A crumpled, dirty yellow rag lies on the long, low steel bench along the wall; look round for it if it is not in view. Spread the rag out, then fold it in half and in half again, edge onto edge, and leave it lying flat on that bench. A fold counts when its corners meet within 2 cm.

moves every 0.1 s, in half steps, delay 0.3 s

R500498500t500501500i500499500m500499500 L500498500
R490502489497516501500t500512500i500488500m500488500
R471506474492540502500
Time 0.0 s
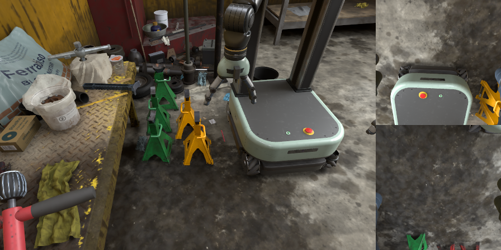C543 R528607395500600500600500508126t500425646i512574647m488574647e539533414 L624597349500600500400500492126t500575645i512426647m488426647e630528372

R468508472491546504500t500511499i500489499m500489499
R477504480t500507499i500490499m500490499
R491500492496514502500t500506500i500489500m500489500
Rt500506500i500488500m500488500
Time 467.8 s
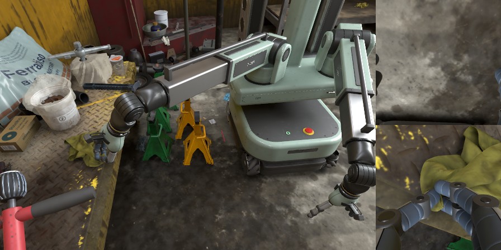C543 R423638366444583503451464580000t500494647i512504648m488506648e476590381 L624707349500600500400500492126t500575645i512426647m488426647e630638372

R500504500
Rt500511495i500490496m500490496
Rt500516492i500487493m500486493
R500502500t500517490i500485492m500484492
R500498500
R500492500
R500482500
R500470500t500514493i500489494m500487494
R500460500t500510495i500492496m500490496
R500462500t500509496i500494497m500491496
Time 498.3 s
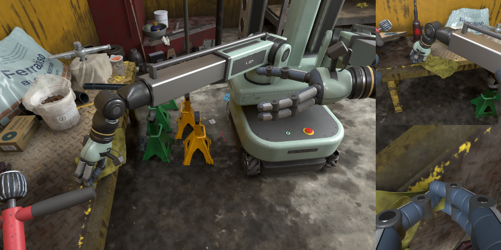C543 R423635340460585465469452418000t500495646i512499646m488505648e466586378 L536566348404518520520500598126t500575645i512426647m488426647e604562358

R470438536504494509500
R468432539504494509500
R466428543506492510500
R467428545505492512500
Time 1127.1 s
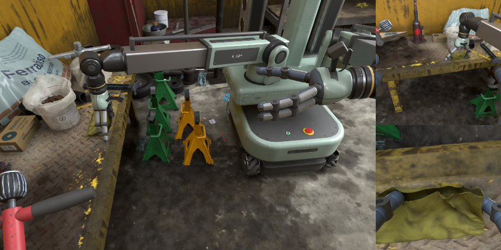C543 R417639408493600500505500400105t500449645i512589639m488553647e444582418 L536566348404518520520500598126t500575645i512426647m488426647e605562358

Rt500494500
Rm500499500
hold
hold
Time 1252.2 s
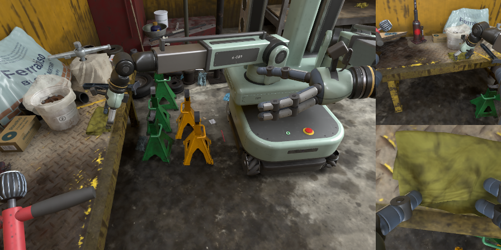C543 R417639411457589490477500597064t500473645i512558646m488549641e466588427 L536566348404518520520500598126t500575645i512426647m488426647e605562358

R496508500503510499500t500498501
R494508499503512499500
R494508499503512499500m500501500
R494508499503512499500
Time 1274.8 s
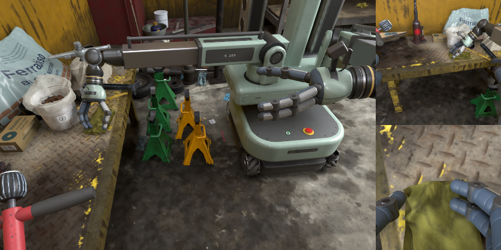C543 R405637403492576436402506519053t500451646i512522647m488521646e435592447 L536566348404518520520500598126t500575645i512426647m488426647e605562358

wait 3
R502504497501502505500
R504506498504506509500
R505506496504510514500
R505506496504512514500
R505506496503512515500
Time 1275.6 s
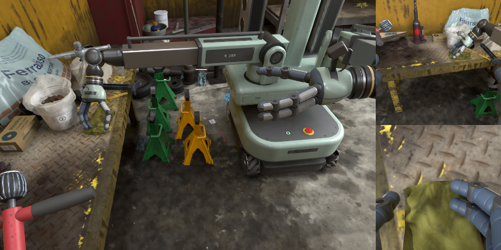C543 R405637403492576436402506519057t500447645i512522647m488520646e435592447 L536566348404518520520500598126t500575645i512426647m488426647e605562358

R505506496504512514500
R505506496503508511500
R502504497
hold
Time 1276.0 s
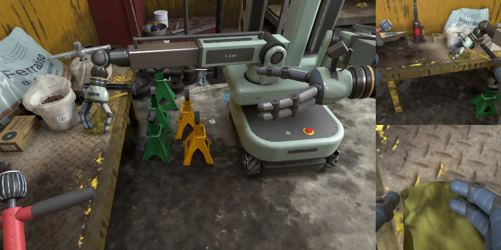C543 R405638402481576438403497525057t500447645i512522647m488520646e441593445 L536566348404518520520500598126t500575645i512426647m488426647e605562358

hold
hold
Rt500518500
hold
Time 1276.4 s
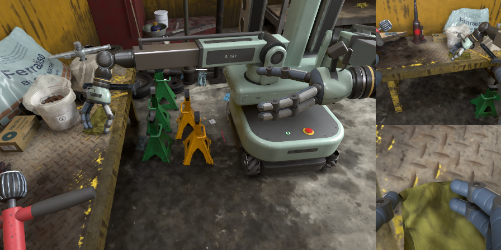C543 R406638402475576440405492529057t500447645i512522647m488520646e445593444 L536566348404518520520500598126t500575645i512426647m488426647e605562358

hold
hold
hold
hold
hold
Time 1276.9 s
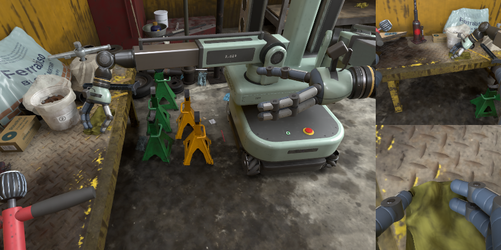C543 R406638402475576440405492529041t500463645i512522647m488520646e445593444 L536566348404518520520500598126t500575645i512426647m488426647e605562358

hold
hold
R501502498499500495500
R500500500499500490500
hold
R500502500499500495500
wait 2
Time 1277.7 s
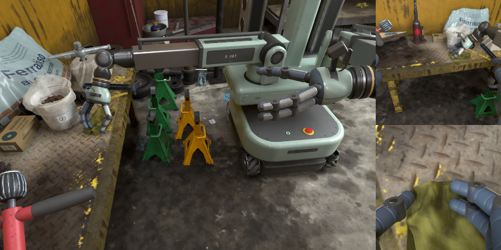C543 R406638402477576440404494529040t500464645i512522647m488520646e444593444 L536566348404518520520500598126t500575645i512426647m488426647e605562358

hold
Rt500507500
hold
hold
hold
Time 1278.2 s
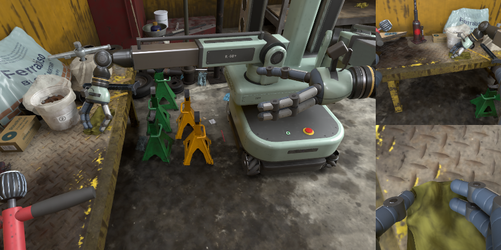C543 R405638402478576439404495529040t500464645i512522647m488520646e443593445 L536566348404518520520500598126t500575645i512426647m488426647e605562358

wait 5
R500502500499500495500
R500500500497500489500
R498500499496500486500
R498500499495500485500
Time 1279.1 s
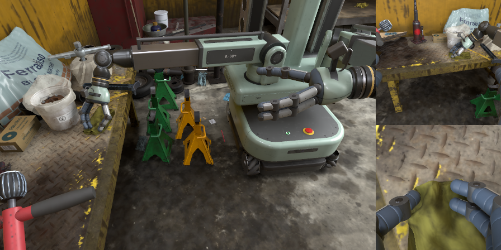C543 R405638402478576439404496529033t500471645i512522647m488520646e443593445 L536566348404518520520500598126t500575645i512426647m488426647e605562358

R500500500497500489500
hold
hold
R501502498
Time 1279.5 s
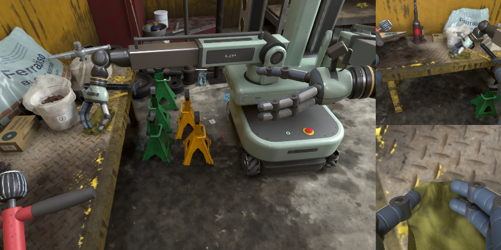C543 R405637402482576438404502529033t500471645i512522647m488520646e441592445 L536566348404518520520500598126t500575645i512426647m488426647e605562358

hold
hold
R501502498499500495500
R500500500497500489500
hold
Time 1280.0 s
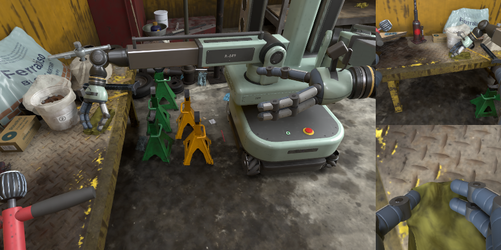C543 R405637402484576437404504529033t500471645i512522647m488520646e439592445 L536566348404518520520500598126t500575645i512426647m488426647e605562358

hold
hold
hold
Rt500508500
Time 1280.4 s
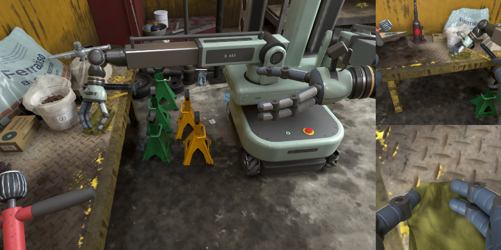C543 R405637402487576436405508529033t500471645i512522647m488520646e438592446 L536566348404518520520500598126t500575645i512426647m488426647e605562358

hold
Rt500507500
hold
hold
hold
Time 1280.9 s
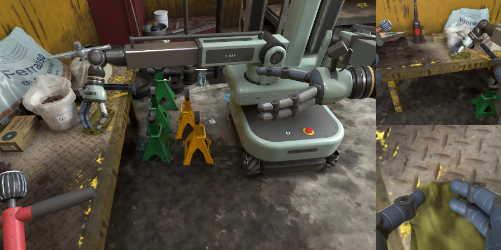C543 R405637402487576436405509529027t500477645i512522647m488520646e437592446 L536566348404518520520500598126t500575645i512426647m488426647e605562358

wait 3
R504504498505500503500
R504504498510498506500
R505504496514498508500
R502504497515500511500
R502506497515500511500
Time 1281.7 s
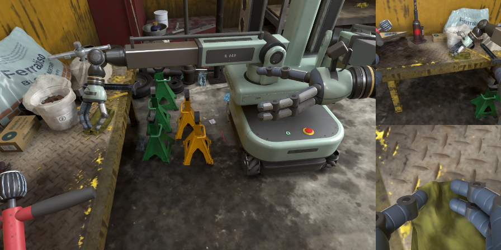C543 R405637402487577437405507529025t500479645i512522647m488520646e437592446 L536566348404518520520500598126t500575645i512426647m488426647e605562358

R504506498515500511500
R504504498
hold
hold
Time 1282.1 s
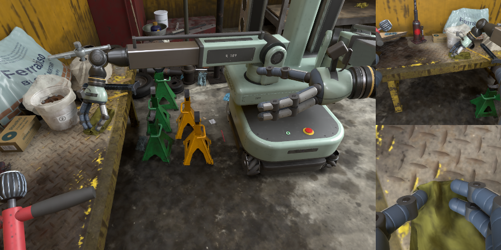C543 R405638402482581443404499529024t500479645i512522647m488520646e440591442 L536566348404518520520500598126t500575645i512426647m488426647e605562358

hold
Rt500508500
hold
Rt500507500
hold
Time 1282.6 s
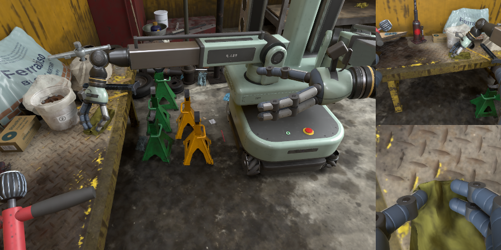C543 R405638402480582446404496529025t500479645i512522647m488520646e442590440 L536566348404518520520500598126t500575645i512426647m488426647e605562358

hold
hold
hold
hold
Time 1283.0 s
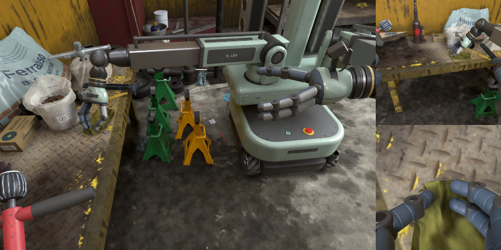C543 R405638402480582446404496529017t500487645i512522647m488520646e442590440 L536566348404518520520500598126t500575645i512426647m488426647e605562358

hold
R500502500496500495500
R499502502491500492500
R498500503488500488500
R498500503486500487500
R499500502485500486500
R499500502485500489500
R501500503489500491500
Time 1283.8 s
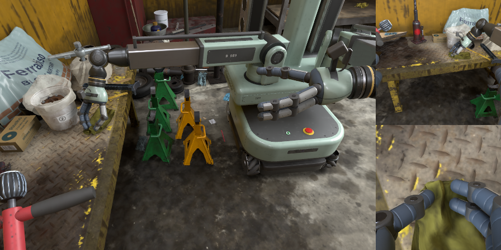C543 R405637402483580443404500529017t500487645i512522647m488520646e440590442 L536566348404518520520500598126t500575645i512426647m488426647e605562358

hold
hold
R501502498
hold
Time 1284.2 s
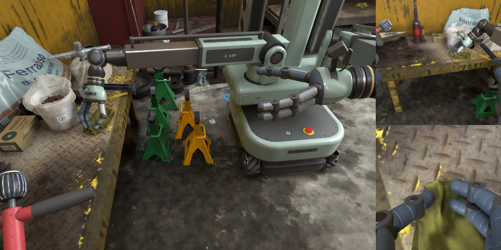C543 R405637402487577437405508529017t500487645i512522647m488520646e437592446 L536566348404518520520500598126t500575645i512426647m488426647e605562358

hold
Rt500489500
hold
hold
hold
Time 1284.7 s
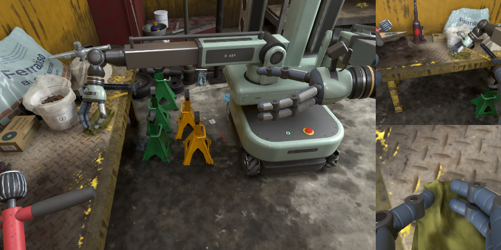C543 R405637402488576436405509529017t500487645i512522647m488520646e437592446 L536566348404518520520500598126t500575645i512426647m488426647e605562358

hold
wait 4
Rt500513500
hold
Rt500513500
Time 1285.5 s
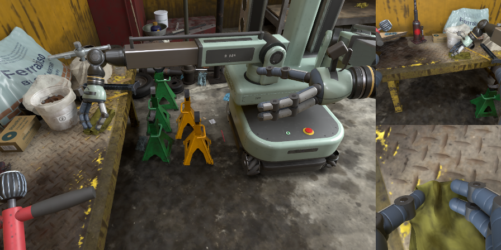C543 R405637402488576436405509529027t500476645i512522647m488520646e437592446 L536566348404518520520500598126t500575645i512426647m488426647e605562358

hold
Rt500503500
hold
hold
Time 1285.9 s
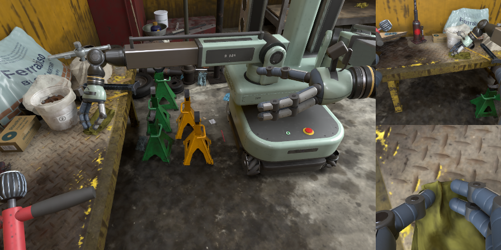C543 R405637402488576436405509529015t500489646i512522647m488520646e437592446 L536566348404518520520500598126t500575645i512426647m488426647e605562358

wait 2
R504504498506500501500
R504504498513498505500
R503506495519498507500
R503506495521498508500
R503506495521498508500
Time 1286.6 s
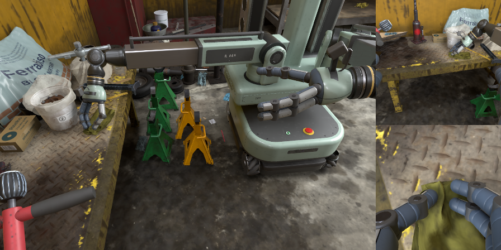C543 R405637402487577437405508529013t500491646i512522647m488520646e437592446 L536566348404518520520500598126t500575645i512426647m488426647e605562358

R504506498521498508500
R504506498521498508500
R504508498522498506500
R502508497522498506500
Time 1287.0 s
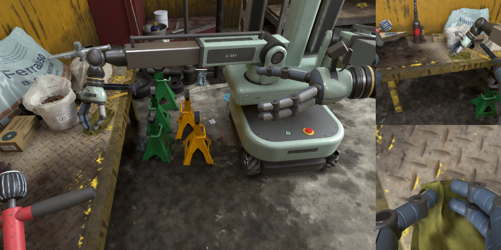C543 R405638402484583446404500528013t500491646i512522647m488520646e439590441 L536566348404518520520500598126t500575645i512426647m488426647e605562358

R502508497519498507500
R501506498514498504500
R503506499
hold
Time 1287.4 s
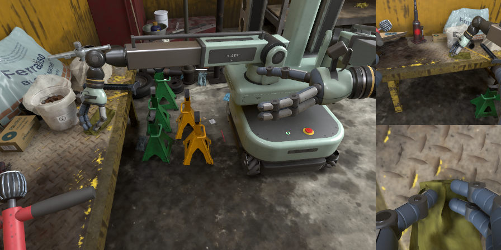C543 R405638401481588456404492526013t500491646i512522647m488520646e441587436 L536566348404518520520500598126t500575645i512426647m488426647e605562358

hold
hold
hold
R500506500502500501500
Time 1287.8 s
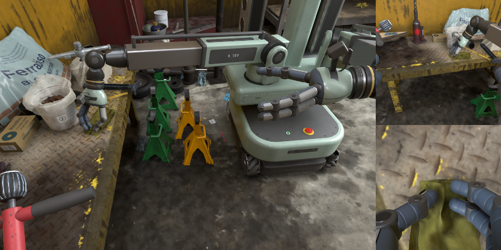C543 R406638401480590460404489525013t500491646i512522647m488520646e442586433 L536566348404518520520500598126t500575645i512426647m488426647e605562358

R500508500502500504500
hold
R502508501503500502500
hold
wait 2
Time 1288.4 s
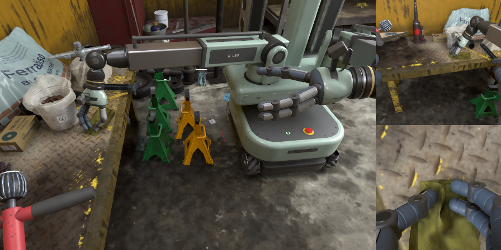C543 R405638401478589461404488525012t500491646i512522647m488520646e443587432 L536566348404518520520500598126t500575645i512426647m488426647e605562358

Ri500509500m500510501
Rm500511501
hold
R500506500
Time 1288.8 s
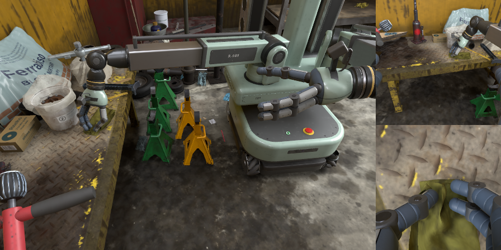C543 R406638401478590462404487525012t500492645i512522647m488520646e443586432 L536566348404518520520500598126t500575645i512426647m488426647e605562358

hold
hold
hold
hold
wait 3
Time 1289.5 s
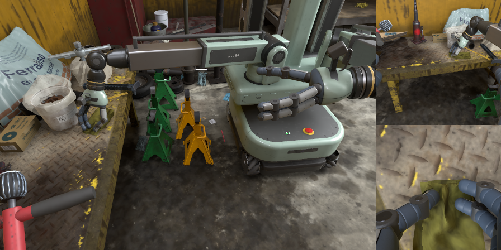C543 R406639401478590462404487525018t500493645i512531647m488527646e443587432 L536566348404518520520500598126t500575645i512426647m488426647e605562358

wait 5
R500506500505500496500
R498506499509500493500
R498504499509500493500
hold
hold
hold
Ri500507500m500511501
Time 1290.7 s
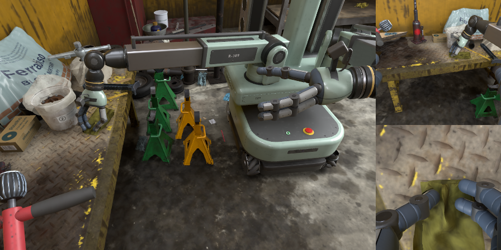C543 R406639401480591465404488524018t500493645i512531647m488527646e442586430 L536566348404518520520500598126t500575645i512426647m488426647e605562358

hold
hold
hold
hold
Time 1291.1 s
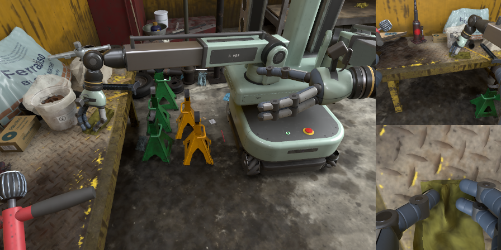C543 R406639401480592466404489524021t500493645i512533647m488529646e441585430 L536566348404518520520500598126t500575645i512426647m488426647e605562358

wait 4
R500506500500500496500
R499506502497498494500
R499506502497500494500
hold
